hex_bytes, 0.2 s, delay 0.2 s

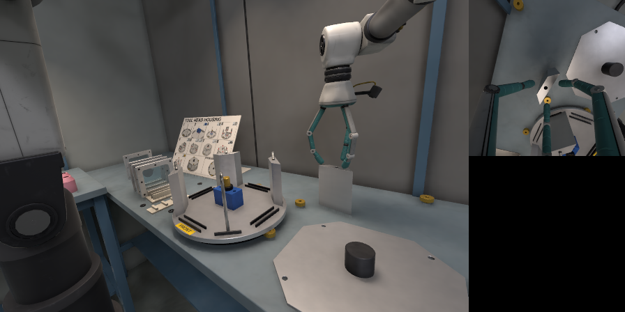R 259 182 559, 0 100 0, -80 0 -60, 60, tips 0 -36 200, 31 18 200, -32 18 200. Base. Camera 328, -3 25 97, 99 10 0

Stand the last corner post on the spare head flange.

7F48138837FD7FD82EA8A800800800800800800800800800800800800
